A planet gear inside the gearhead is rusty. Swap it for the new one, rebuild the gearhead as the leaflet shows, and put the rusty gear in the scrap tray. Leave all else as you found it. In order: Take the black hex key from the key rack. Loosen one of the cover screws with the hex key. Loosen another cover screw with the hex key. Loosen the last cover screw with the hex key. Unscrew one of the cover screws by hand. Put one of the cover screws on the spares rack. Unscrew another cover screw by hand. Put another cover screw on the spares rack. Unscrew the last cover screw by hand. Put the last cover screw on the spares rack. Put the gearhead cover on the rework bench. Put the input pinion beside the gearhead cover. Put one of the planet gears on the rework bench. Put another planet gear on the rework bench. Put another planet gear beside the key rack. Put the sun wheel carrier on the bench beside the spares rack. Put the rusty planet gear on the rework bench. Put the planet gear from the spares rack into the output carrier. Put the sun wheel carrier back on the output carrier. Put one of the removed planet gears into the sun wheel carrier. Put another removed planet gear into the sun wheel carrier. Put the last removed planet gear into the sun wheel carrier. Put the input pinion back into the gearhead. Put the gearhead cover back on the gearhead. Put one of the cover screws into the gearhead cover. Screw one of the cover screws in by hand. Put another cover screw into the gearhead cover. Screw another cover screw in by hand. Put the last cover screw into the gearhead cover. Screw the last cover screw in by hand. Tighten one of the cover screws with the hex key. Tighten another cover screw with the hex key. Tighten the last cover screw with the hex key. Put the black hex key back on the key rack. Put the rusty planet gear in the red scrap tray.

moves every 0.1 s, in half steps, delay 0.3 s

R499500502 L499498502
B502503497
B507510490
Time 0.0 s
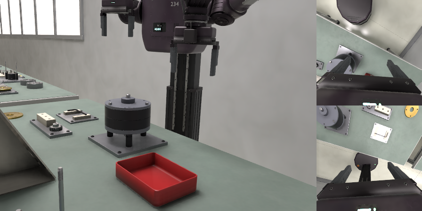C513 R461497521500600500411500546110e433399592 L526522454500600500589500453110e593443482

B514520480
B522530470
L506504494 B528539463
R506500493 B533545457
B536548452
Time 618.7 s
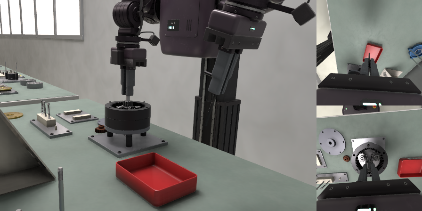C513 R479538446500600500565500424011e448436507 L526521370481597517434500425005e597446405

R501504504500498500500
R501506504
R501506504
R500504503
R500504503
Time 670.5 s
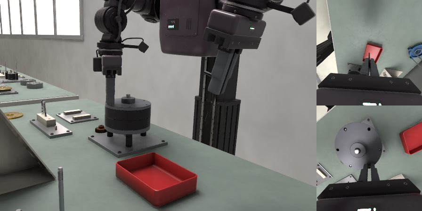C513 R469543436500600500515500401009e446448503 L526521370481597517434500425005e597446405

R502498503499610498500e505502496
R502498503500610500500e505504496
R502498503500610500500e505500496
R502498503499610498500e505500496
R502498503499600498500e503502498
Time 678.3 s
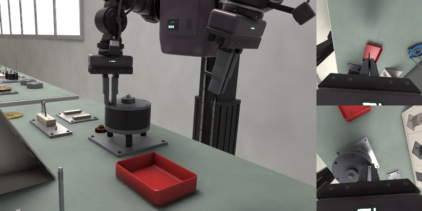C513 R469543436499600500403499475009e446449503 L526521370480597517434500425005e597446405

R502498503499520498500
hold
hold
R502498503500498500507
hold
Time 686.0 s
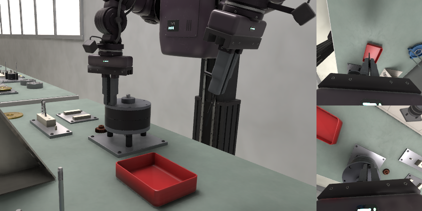C513 R469543436499600500405500532009e445450503 L526521370481597517434500425005e597447405

hold
hold
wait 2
R500498503500496500500
R500500503500482500500
R501500502500460500500e509488495
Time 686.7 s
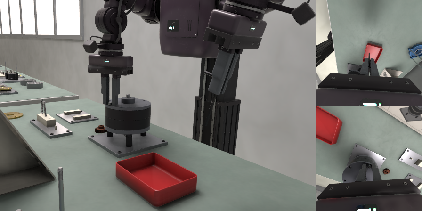C513 R469543436499600500405500533016e445450503 L526521370481597517434500425005e597447405

R501500504500428500500
R501498504500402500500
R501498504500392500500e519468495
R500498503500390500500
R500498503500390500500
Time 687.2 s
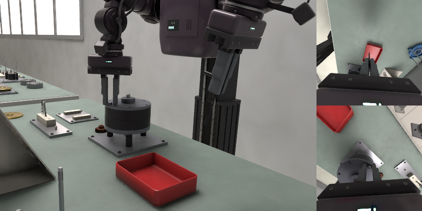C513 R469543436499600500400499492016e447447503 L526521370481597517434500425005e597446405

R501498504500390500500e526470494
R501498504500390500500
R500498503500390500500e519482495
R500498503500390500500e509494495
R500498503500390500500e505498496
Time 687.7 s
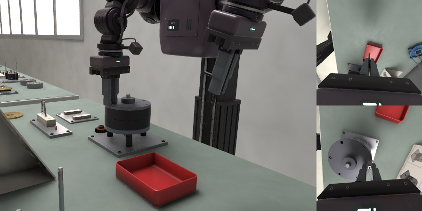C513 R469543437500600500458500409016e452438502 L526521370481597517434500425005e597446405

R501498504500390500500e502504496
R501498504500390500500e500506497
R501500504500392500500e500506497
R501500502500392500500e503504498
R501498502500390500500e505500496
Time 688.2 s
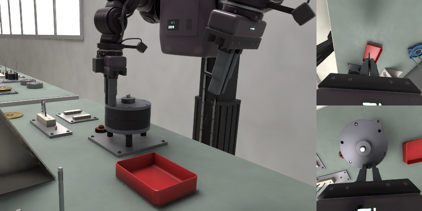C513 R469543436500600500557500418016e454435502 L526521370481597517434500425005e597446405

R500498503500388500500e503502498
R501498504500390500500e500504497
R501500504500390500500e500506497
R500498503500392500500e502504496
R500500503500390500500e506500495
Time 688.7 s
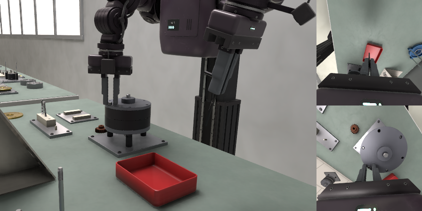C513 R469543436500600500600500509016e454435502 L526521370481597517434500425005e597446405

R500498503500390500500e505502496
R501498504500404500500e499510496
R500498503500446500500
hold
hold
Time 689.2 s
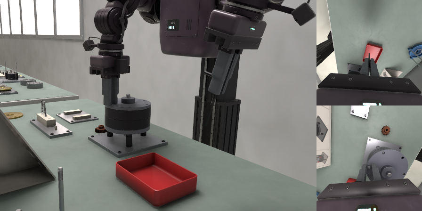C513 R469543436500600500544500590016e454435502 L526521370481597517434500425005e597446405

R501500504500500500495
hold
R501498504500500500495
R500498503500500500504
hold
R501498504500500500504
hold
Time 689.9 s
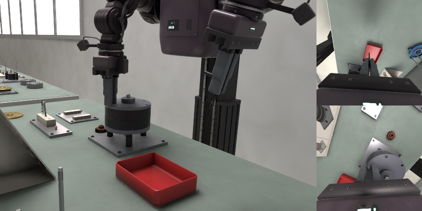C513 R469543436500600500529500596011e454435502 L526521370481597517434500425005e597446405

R501498504500500500504
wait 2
R501498504500548500500
R501498504500594500500
R501498504499608498500
R501498504499610498500
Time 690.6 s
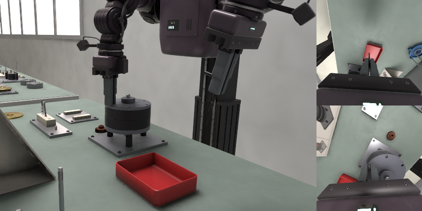C513 R469543436500600500529500596009e454435502 L526521370481597517434500425005e597446405

R501498504500610500500
R501498504500610500500
R501498504500610500500
R501498504500610500500
R501498504498610501500e499514496
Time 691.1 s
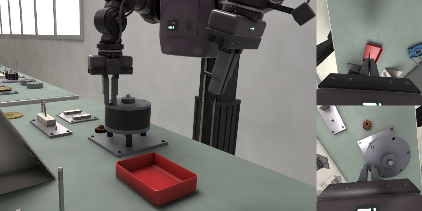C513 R469543436500600500592500539009e448444503 L526521370481597517434500425005e597446405

R501498504498610501500e505498496
R501498504500610500500e505502496
R501498504499610498500e505502496
R501498504499610498500e506496495
R501498504500610500500e505502493
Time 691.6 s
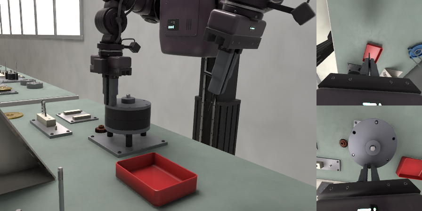C513 R469543436499600500580500440009e446449503 L526521370481597517434500425005e597446405

R501498504500608500500e505502493
R501498504500610500500e503504495
R501498504500610500500e503504495
R501498504500610500500e506502495
R501498504500610500500e505506496
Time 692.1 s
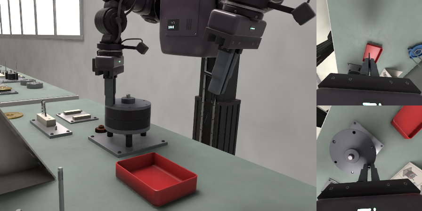C513 R469543436500600500487500401009e445449503 L526521370481597517434500425005e597446405

R501498504499610498500e505502496
R501498504499610498500e505496496
R501498504500604500500e503502495
R501498504500578500500
R501498504500548500500
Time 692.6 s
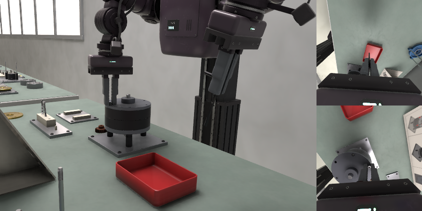C513 R469543436500600500404500471009e446449503 L526521370481597517434500425005e597447405

R501498504500524500500
hold
hold
R501498504500500500514
R501498504500500500507
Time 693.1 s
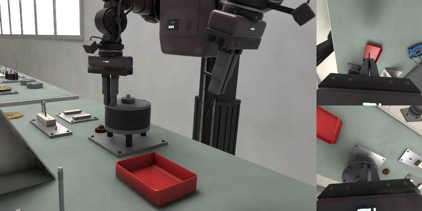C513 R469543436499600500406499533009e445451503 L526521370481597517434500425005e597446405

hold
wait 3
R500498503500498500500
R500498503500484500500
R500500503500464500500
R502500503500434500500e512480496
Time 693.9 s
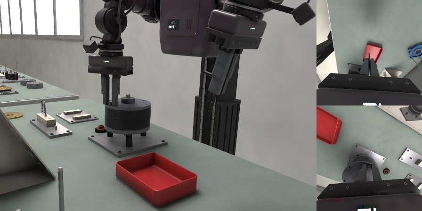C513 R469543436499600500406499533016e445451503 L526521370481597517434500425005e597446405

R502498503500406500500
R501498504500392500500
R500500503500390500500e520470497
R500498503500390500500
R499498506500390500500
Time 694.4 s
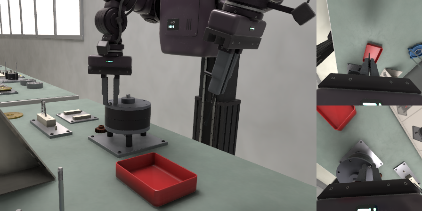C513 R469543436499600500401499485016e447447503 L526521370481597517434500425005e597446405

R500498503500390500500e525470493
R500500503500390500500
R502500503500390500500e518484493
R502498503500390500500e505500496
R500498503500390500500e500506497
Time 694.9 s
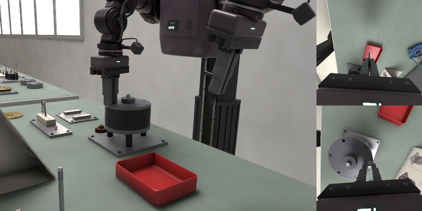C513 R469543437500600500454500411016e452438502 L526521370481597517434500425005e597446405

R498500504500392500500e503502498
R500500503500390500500e506500498
R502498503500390500500e505504496
R501498504500390500500e500508497
R501500504500390500500e499506496
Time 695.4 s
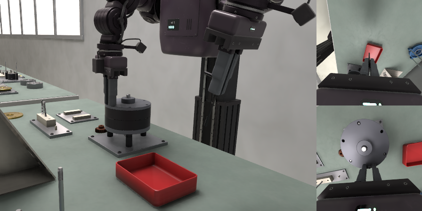C513 R469543436500600500562500422016e454435502 L526521370481597517434500425005e597446405

R500500503500390500500e503502495
R500498503500390500500e506500495
R501498504500390500500e505502496
R501498504500390500500e500506497
R500498503500390500500e502506496
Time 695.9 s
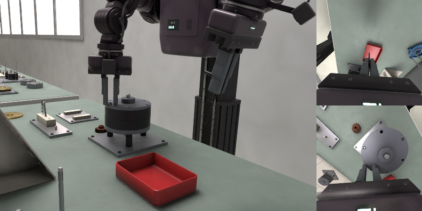C513 R469543436500600500599500515016e454435502 L526520370480597517434500425005e597446405

R500500503500400500500e506502495
R500498503500438500500
R501498504500478500500
hold
R500498503500500500495
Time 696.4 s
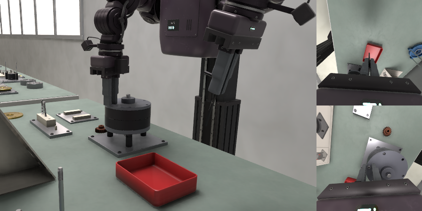C513 R469543436500600500539500592016e454435502 L526521370481597517434500425005e597446405

hold
R500498503500500500495
hold
R501500504500502500497
hold
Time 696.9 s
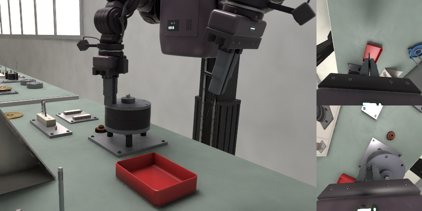C513 R469543436500600500529500596016e455435502 L526521370481597517434500425005e597446405

R501500504500500500500
hold
R501500504500500500497
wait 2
R501500504500546500500
R501500504500592500500
R501500504499608498500
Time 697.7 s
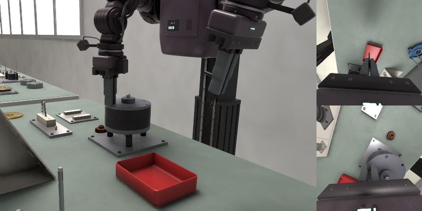C513 R469543436500600500530500595009e455435502 L526521370481597517434500425005e597446405

R501500504499612498500
R501500504500612500500
R501498504500610500500
R501498504500610500500
R501498504500610500500
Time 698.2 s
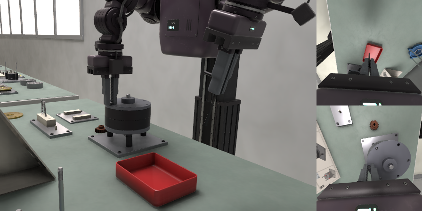C513 R469543436500600500587500549009e450441503 L526521370481597517434500425005e597446405

R501498504500610500500e496518495
R501498504499610498500e500508497
R501498504498610501500e503502498
R501498504500610500500e503504495
R501498504500610500500e505502493
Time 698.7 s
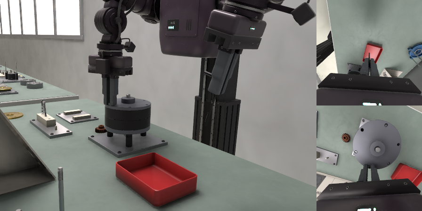C513 R469543436500600500591500458009e446449503 L526521370481597517434500425005e597446405

R501498504500610500500e506498495
R501498504500610500500e505502496
R501498504500604500500e505502496
R501498504500578500500
R501498504500552500500
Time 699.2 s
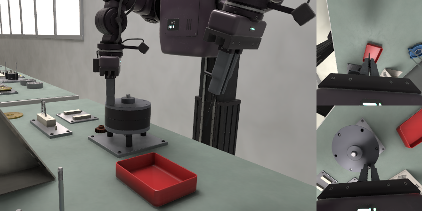C513 R469543436500600500498500400009e446449503 L526521370481597517434500425005e597446405

R501498504500540500500e505500496
R499498506500536500500e509488495
R501498504500536500500
R501498504500536500500
R501498504500536500500
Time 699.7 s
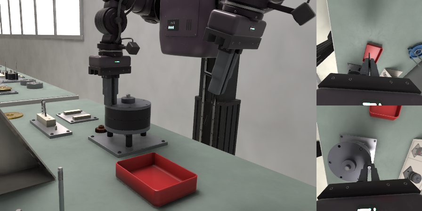C513 R469543436500600500436500423009e445450503 L526521370481597517434500425005e597446405

R501498504500536500500e505500496
R501498504500536500500e507490497
R501498504500536500504
R501498504500538500500
R501498504499542498500e502506496
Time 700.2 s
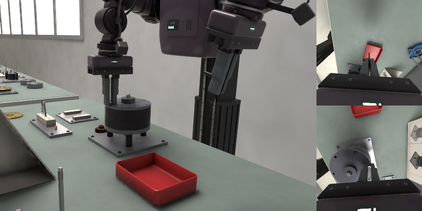C513 R469543436500600500414499450009e445450503 L526521370481597517434500425005e597446405

R501498504499566498500e505498496
R501498504500590500500e508494494
R501498504500576500500
R502498503500548500500e502506496
R502500503499524498500
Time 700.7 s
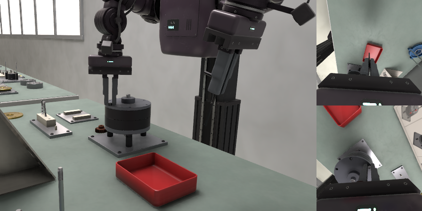C513 R469543436500600500400500492009e445449503 L526521370481597517434500425005e597446405

hold
hold
R502500503500500500514
R502500503500500500507
hold
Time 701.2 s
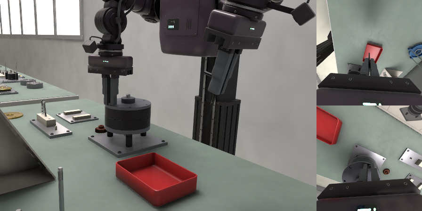C513 R469543436500600500406500533009e445449503 L526521370481597517434500425005e597446405

hold
R500498503500496500500
R500498503500484500500
R498498504500466500500
R499498506500434500500e513480494
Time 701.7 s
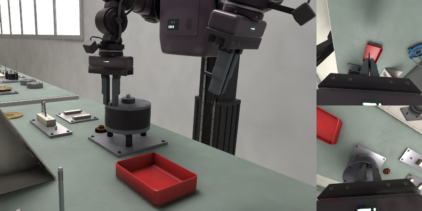C513 R469543436500600500406500533016e445450503 L526521370481597517434500425005e597446405

R501498504500404500500
R500498503500392500500
R500498503500392500500e522470495
R500500503500390500500
R500498503500390500500
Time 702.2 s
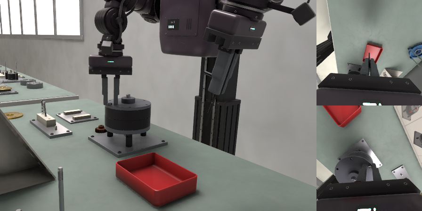C513 R469543437500600500401500485016e447445503 L526521370481597517434500425005e597446405

R501500504500390500500e526470494
R501500504498390501500e522478495
R501500504500392500500e507498497
R500500503500392500500e502504496
R498500501500390500500e503502495
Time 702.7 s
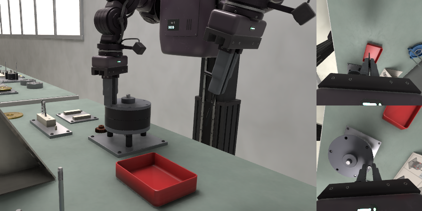C513 R469543436500600500474500404016e453437502 L526521370481597517434500425005e597446405

R501500504500390500500e503504495
R501500504500390500500e503504498
R502500506500390500500e500506497
R502500506500390500500e502506496
R501500504500390500500e503502495
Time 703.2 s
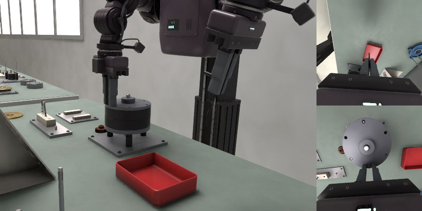C513 R469543436500600500570500428016e454435502 L526521370481597517434500425005e597446405

R498500504500390500500e503504495
R498500504500390500500e503504495
R498500504500390500500e502506496
R500500503500390500500e503504495
R500500503500390500500e506504495
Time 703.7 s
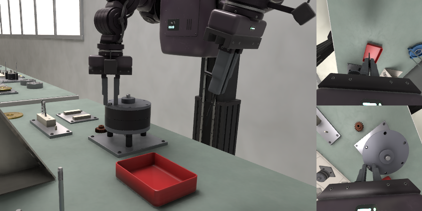C513 R469543436500600500597500525016e454435502 L526521370480597517434500425005e597446405

R500500503498398501500e503506495
R501500504498436501500
R500500503500478500500
hold
R498500504500500500495
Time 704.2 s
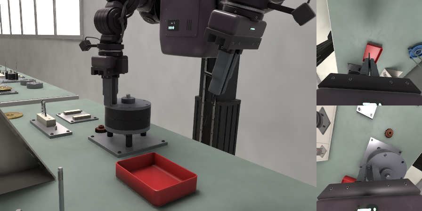C513 R469543436500600500534500594016e454435502 L526521370481597517434500425005e597446405

hold
R500500503500500500495
hold
R500500503498502501504
R501500504498500501504
R501500504500500500500
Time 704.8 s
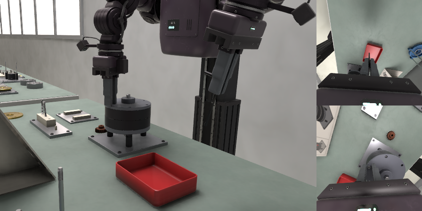C513 R469543436500600500529500596011e454435502 L526521370481597517434500425005e597446405

R501500504500500500504
hold
hold
R501500504500546500500
R501498504500594500500
R501500504500610500500
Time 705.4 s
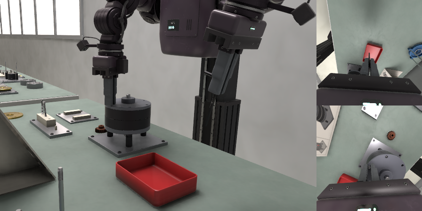C513 R469543436500600500530500596009e454435502 L526521370481597517434500425005e597446405

R501500504500606500500
R501500504500580500500
R501498504500460500500
hold
hold
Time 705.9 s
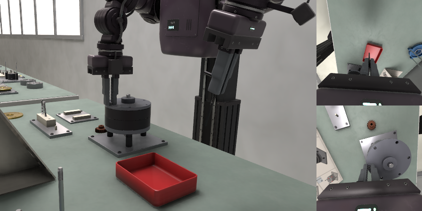C513 R469543436499600500590500544009e450441502 L526521370481597517434500425005e597446405

hold
hold
R502498503499502498515
R502498503500500500509
R502498503500500500500
hold
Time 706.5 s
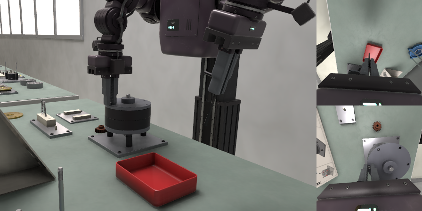C513 R469543436499600500576501565009e451440502 L526521370481597517434500425005e597446405

hold
hold
R498496501
R500492503
R500490503
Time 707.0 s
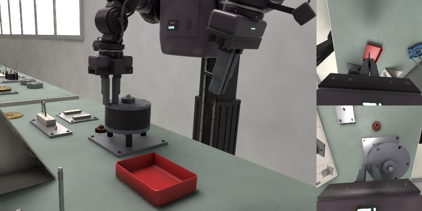C513 R469543436499600500576500565018e451440502 L526521370480597517434500425005e597446405

R501494504500500500505
hold
hold
hold
R500498503500500500497
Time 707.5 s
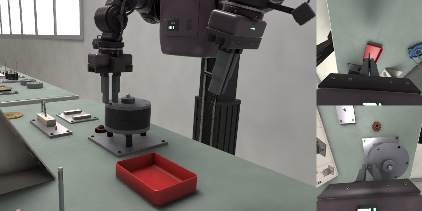C513 R469542436499600500576500565018e451439503 L526521370481597517434500425005e597446405

hold
hold
hold
R501480504498500501503
R496464508
R473468521498506501500
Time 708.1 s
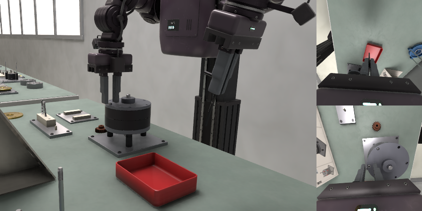C513 R469542436499600500576500565022e451439503 L526521370481597517434500425005e597446405

R450484537500514500500
R435494547499518498500
R428500550499518498496
R428502550500518500500
R429504549502518499500
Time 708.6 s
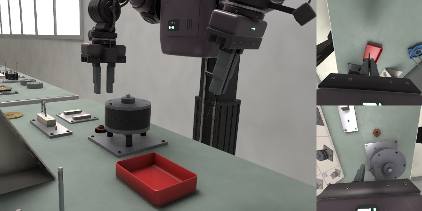C513 R462536441499600500580501559026e447436508 L526521370480597517434500425005e597446405

R431502548500518500506
R432502549500518500500e477498542
R428500550500518500500
R426500549500518500500
R429506549502518499500
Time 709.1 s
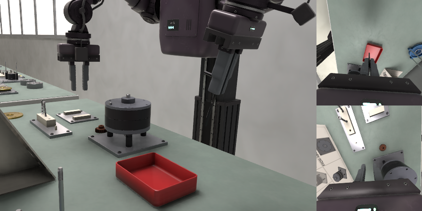C513 R441537454500600499590501545022e436436522 L526521370480597517434500425005e597446405

R429510549503518498500e475526530
R431516548504516499500
R432522549506514498500e478540520
R433524551506514498500
R439524549506512498500
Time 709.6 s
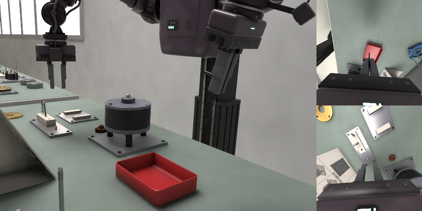C513 R421539466501600501596499528022e429438534 L526521370480597517434500425005e597446405

R463522530503508500500
R487524513
R499524506
R501524504500500500500
R501520504
